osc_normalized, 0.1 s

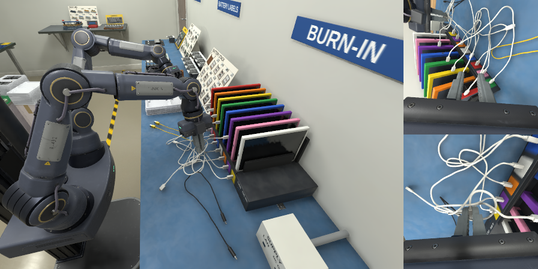R 552 -108 131, 12 -29 -95, 95 30 3, 6. L 539 189 199, 36 -70 -61, -28 55 -79, 24. Base. Camera 432 -585 607, 20 74 -64, 97 -24 1

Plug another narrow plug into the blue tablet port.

[0.004, 0.019, 0.017, -0.001, -0.002, 0.084, 0.94, 0.000, 0.000, 0.000, 0.000, 0.000, 0.000, 0.57, 0.000, 0.000, 0.000]
